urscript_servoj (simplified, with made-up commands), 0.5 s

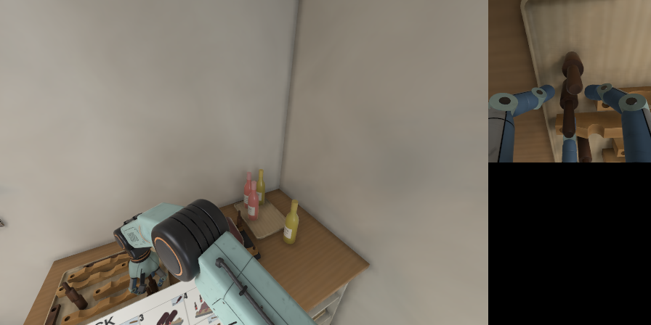R joints -28 51 72 -3 53 -27, 548 296 63, 1 0 -100, 54 84 0, 44, tips 0 -30 146, 26 15 146, -26 15 147. Torso joints 320. Base. Camera 50 169 743, 80 -41 -44, -45 -89 0
servoj([-0.4935, 0.8972, 1.2582, -0.0449, 0.9195, -0.4784])
rq_move(176)
set_thumb([0.000, -0.030, 0.146])
set_index([0.026, 0.015, 0.146])
set_middle([-0.026, 0.015, 0.147])
set_torso([0.320])
set_base([0.000, 0.000, 0.0000])

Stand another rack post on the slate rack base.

servoj([-0.4928, 0.9128, 1.2627, -0.0456, 0.8978, -0.4780])
rq_move(175)
set_thumb([0.000, -0.031, 0.146])
set_index([0.026, 0.015, 0.147])
set_middle([-0.027, 0.015, 0.147])
